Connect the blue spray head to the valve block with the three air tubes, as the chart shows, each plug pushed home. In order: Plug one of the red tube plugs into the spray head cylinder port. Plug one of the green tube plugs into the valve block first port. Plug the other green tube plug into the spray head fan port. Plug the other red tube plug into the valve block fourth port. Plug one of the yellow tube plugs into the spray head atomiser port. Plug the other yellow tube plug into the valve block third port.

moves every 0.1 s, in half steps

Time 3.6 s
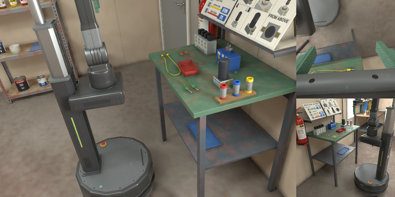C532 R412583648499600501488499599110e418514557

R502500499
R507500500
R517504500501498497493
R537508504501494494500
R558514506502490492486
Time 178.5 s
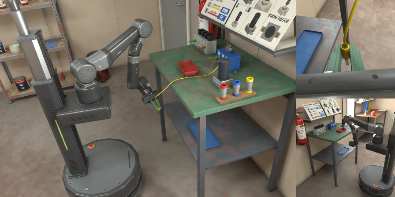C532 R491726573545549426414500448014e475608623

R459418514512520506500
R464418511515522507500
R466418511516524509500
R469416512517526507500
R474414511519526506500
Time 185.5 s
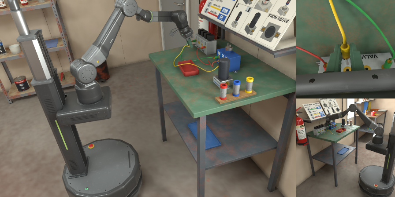C532 R557664659531595510472499596014e460576615

R521510505501502497500
R513504501
R504500499
hold
hold
hold
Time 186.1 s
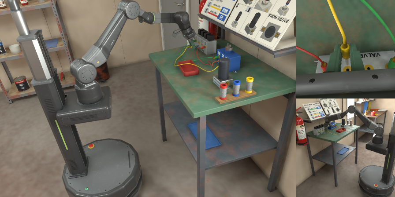C532 R560666660532594509473500596014e462580616

hold
R498496497
hold
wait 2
R510496500
R519496504
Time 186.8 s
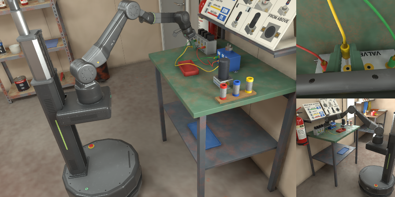C532 R561665660532594510473499596014e463580616

R521498505
R517498503
R514498503
R513496501
R507498500
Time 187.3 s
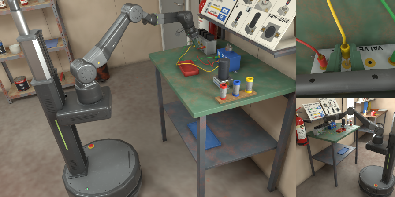C532 R566665661532594509473500596014e466585617

hold
hold
R503496501
R511496502
R514498503
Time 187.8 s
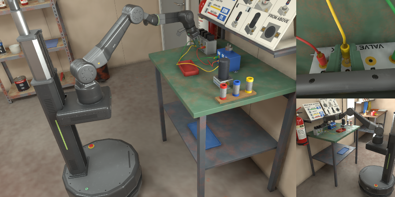C532 R568665662532594509473500596014e467587618

R514498503
R512498504
R515498504
R515496504
R517496503
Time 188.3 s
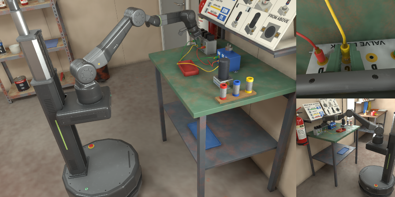C532 R570665662531595509473500596014e469592619

R519498504
R519498504
R515498504
hold
R503496501
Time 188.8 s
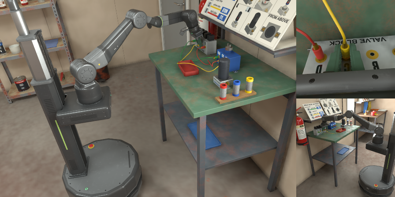C532 R572665663531595509473500596014e471595620

R499496498
R496496498
R493496497
hold
hold
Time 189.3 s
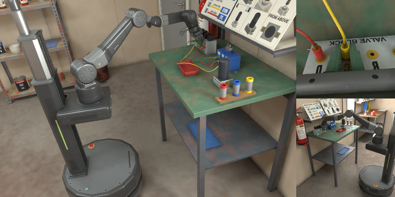C532 R572665663532594509473500596014e470593619

R493496497500500500516
hold
hold
hold
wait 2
R499498498
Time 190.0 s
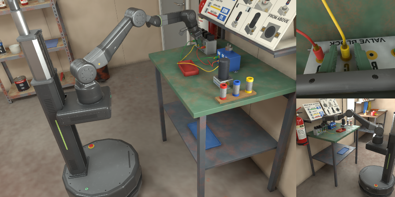C532 R572665663532594509473500596030e470592619

R498492497
R492480496
R483460493
R474444491500500500514
R463432489
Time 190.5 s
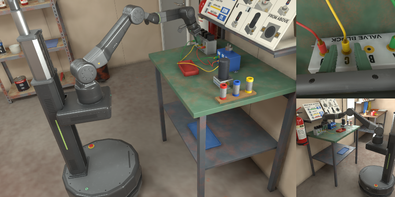C532 R569658662532594509473500596030e467587617

R455428487500500500537
R447428483
R443432481501500502524
R441436475499500503500
R442440469499500503512
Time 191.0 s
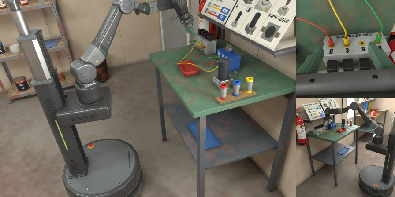C532 R555640658532594510473499596082e455569611

R444444461499500503500
R445446453498500504510
R445450445497500507500
R447456444497500507505
R456466450499500506500
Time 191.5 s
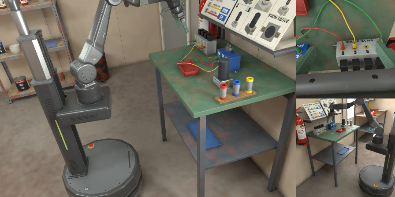C532 R541627646528596508473499596109e442555601

R466474458499500506500
R477484470
R485490481
R490494490
hold
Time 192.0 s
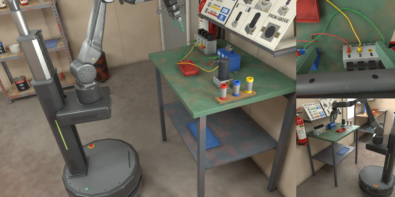C532 R536623639526596508473499596109e437550596

hold
R497498499
hold
hold
hold
hold
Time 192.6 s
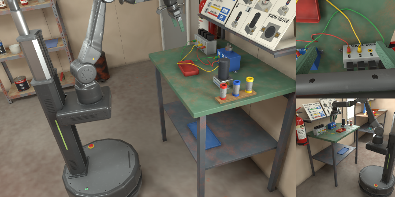C532 R535623639526596508473499596109e437550596

hold
hold
hold
hold
hold
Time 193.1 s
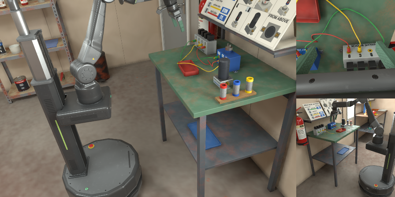C532 R535623639526596508473499596109e437550596

done
